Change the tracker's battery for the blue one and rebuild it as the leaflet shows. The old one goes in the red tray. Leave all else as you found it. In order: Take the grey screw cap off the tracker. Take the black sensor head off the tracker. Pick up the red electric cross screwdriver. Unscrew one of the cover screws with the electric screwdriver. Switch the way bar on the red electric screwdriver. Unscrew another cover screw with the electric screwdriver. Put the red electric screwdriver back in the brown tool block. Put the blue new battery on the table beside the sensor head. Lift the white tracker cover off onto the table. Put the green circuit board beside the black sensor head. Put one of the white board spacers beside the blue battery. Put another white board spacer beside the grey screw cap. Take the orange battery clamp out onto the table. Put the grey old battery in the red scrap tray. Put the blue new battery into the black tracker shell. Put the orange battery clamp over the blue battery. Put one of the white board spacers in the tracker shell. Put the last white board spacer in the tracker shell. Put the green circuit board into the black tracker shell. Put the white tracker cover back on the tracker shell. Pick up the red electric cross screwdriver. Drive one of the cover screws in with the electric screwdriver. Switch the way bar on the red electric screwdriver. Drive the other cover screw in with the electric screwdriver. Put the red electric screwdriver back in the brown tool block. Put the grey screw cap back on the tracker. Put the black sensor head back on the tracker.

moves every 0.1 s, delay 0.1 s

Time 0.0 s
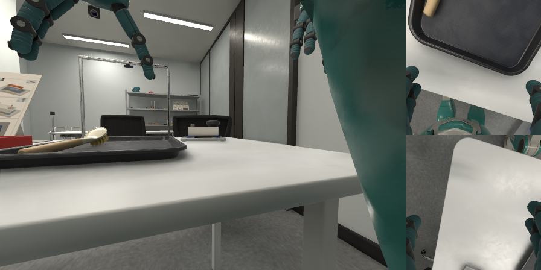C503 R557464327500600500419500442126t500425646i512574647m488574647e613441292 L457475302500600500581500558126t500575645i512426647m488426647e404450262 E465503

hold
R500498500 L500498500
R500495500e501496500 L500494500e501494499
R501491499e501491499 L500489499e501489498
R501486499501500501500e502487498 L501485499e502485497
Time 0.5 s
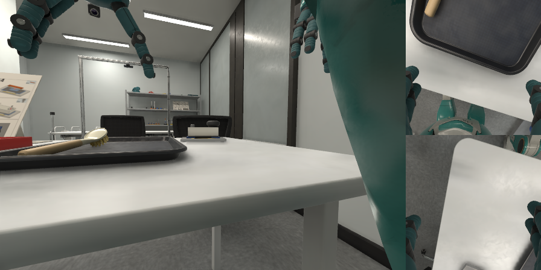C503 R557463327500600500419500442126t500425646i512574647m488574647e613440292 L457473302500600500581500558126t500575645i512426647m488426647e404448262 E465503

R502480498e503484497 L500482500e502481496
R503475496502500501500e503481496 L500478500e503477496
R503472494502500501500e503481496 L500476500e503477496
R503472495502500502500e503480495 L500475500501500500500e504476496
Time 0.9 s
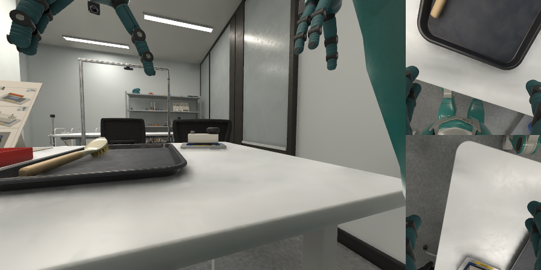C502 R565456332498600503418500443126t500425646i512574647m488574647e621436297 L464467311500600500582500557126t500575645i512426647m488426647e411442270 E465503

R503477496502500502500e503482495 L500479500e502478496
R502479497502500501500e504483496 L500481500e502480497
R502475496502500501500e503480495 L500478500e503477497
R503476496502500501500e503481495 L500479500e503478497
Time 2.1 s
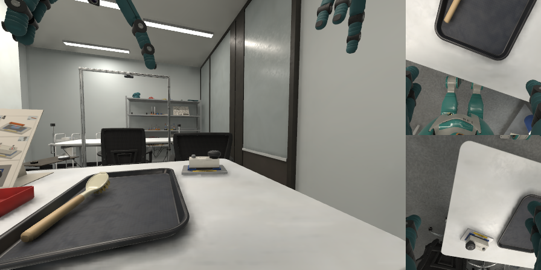C503 R567453322490599513418500443126t500425646i512574647m488574647e623442286 L461469306499600501582500557126t500575645i512426647m488426647e412443260 E465503

R505471493504500503500e506481492 L501478500e503476495
R506468491504500503500e506480490 L501477500e503474494
R506469491504500503500e507480490 L500478500501500500500e503475493
R507468490505500503500e508480489 L500478499e503474492
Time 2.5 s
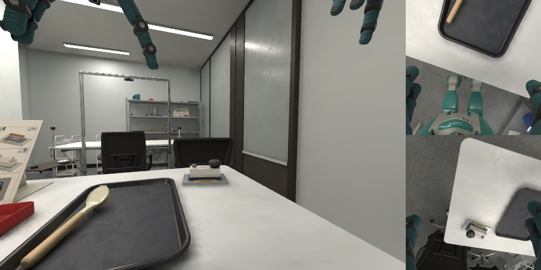C503 R572448315486597519418500442126t500425646i512574647m488574647e630442279 L465468302499600501582500558126t500575645i512426647m488426647e418440253 E465503

R508467488505500504500e509480488 L500479500e505474492
R511462485506500504500e510479484 L500477500e507472491
R512462484507500505500e511480483 L500479500e507473490
R511468484506500504500e511484485 L500484500e507476490
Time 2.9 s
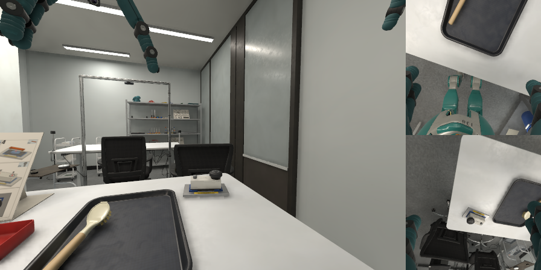C503 R577441307480594528418500442126t500425646i512574647m488574647e634441269 L465467299499600502582500558126t500575645i512426647m488426647e420437247 E465503

R509476487505500503500e511486485 L499489501499500500500e508480490
R506484491504500503500e509490488 L499495502e506487492
R503492495 L499500502499500499500
hold
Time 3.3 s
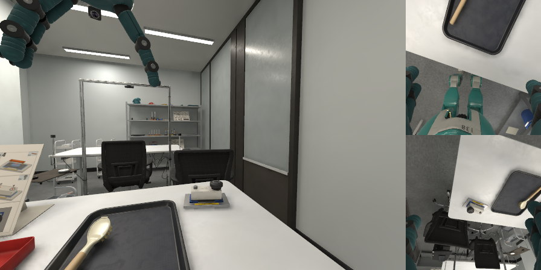C503 R578446311476591533419500441126t500425646i512574647m488574647e637449273 L464476306500600500581500558126t500575645i512426647m488426647e422444250 E465503

R500499500 L499500501
hold
hold
hold
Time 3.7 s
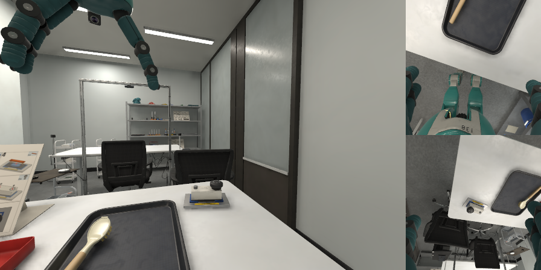C503 R578446311476591533419500441126t500425646i512574647m488574647e636450274 L463477307500600500581500558126t500575645i512426647m488426647e422444250 E465503

E512506
E538519
E571535
E598548
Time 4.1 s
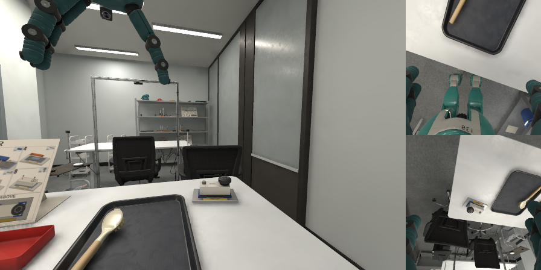C504 R582445307477591534416500446126t500425646i512574647m488574647e638449267 L467476308500600500584500554126t500575645i512426647m488426647e423444254 E473507

E608553
E599549
E570535
hold
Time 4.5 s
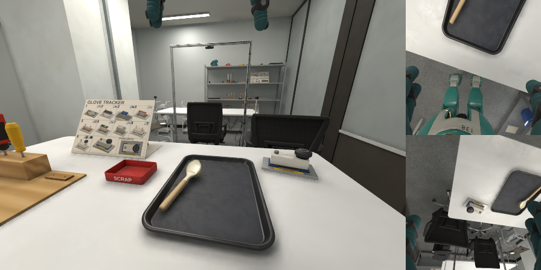C516 R606441261494591540401500486126t500425646i512574647m488574647e640445201 L503473311500600500599500514126t500575645i512426647m488426647e439440280 E497519

hold
hold
hold
hold
hold
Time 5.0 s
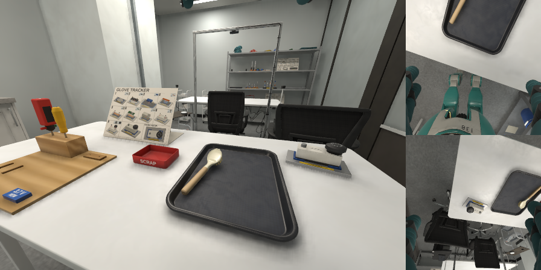C520 R608440246500591541400500500126t500425646i512574647m488574647e634444181 L513471310500600500600500500126t500575645i512426647m488426647e446439289 E500520

hold
E510502
E535506
E568512
E600518
E621523
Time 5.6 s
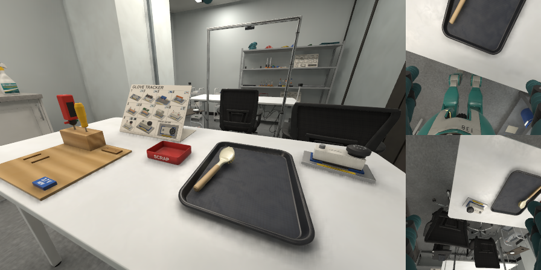C521 R610441236503591541400500509126t500425646i512574647m488574647e629445169 L520472308500600500600500491126t500575645i512426647m488426647e452439293 E510522

E626524
E612521
E583515
hold
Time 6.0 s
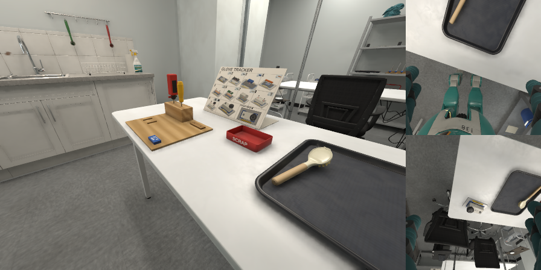C526 R602440185522591535416500554126t500425646i512574647m488574647e589444117 L556471290500600500584500446126t500575645i512426647m488426647e488438308 E539527

hold
hold
hold
hold
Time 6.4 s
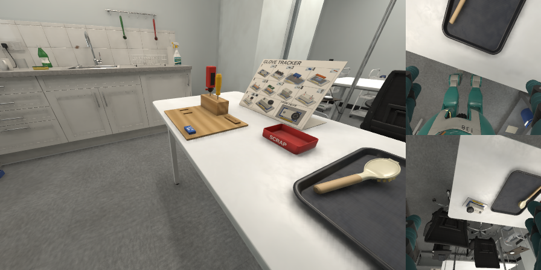C529 R589439162529591529430500572126t500425646i512574647m488574647e560443099 L568470275500600500569500428126t500575645i512426647m488426647e507438308 E546529

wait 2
R501502501 L500502500
R502508502499500501500e501504502 L501510501499500501500e503509504
R503515503e501512504 L502520502e507520509
R503522503499500501500e499519504 L502527502499500501500e510529513
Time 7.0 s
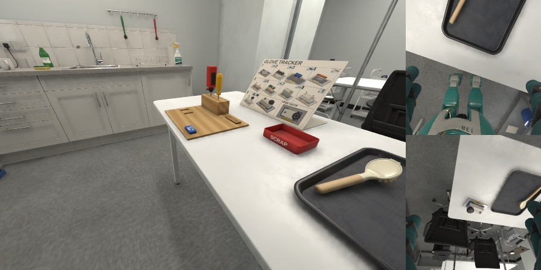C529 R589441163528592528431500572126t500425646i512574647m488574647e560445099 L569473275499600499569500428126t500575645i512426647m488426647e508442310 E546528

R501526500e493523501 L501526501e509530513
R499524498e489522499 L499521500e507525510
R498520498e489519500 L498518499e506523507
R499516499e494518502 L499515499e506521505
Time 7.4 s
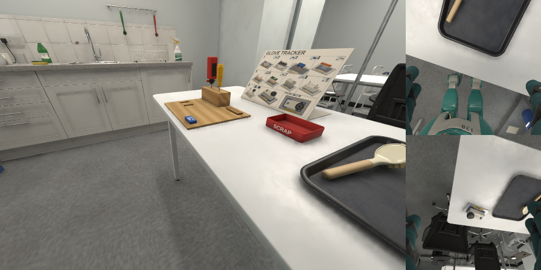C528 R591441166528592528430500571126t500425646i512574647m488574647e558443102 L569473278499600499570500428126t500575645i512426647m488426647e511443317 E546529

R501519501e502521504 L500516499e506521504
R503522503499500501500e507521505 L500516499e505520504
R504520503498500502500e507517506 L499514500e504518503
R506522505497500503500e506515507 L499515500501500499500e504519503
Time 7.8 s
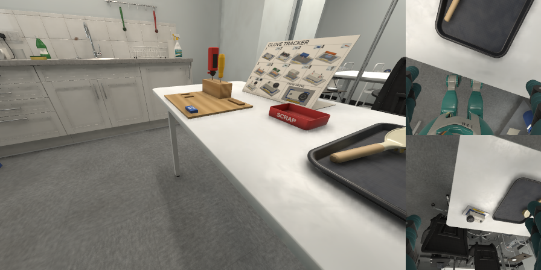C528 R593439165527593527430500572126t500425646i512574647m488574647e561441103 L571470276499600499570500428126t500575645i512426647m488426647e516441317 E546529

R506524506497500503500e507517507 L499516499e504521502
R504520505498500502500e507517507 L499512499e505519501
R502510502 L499505499
L499500499
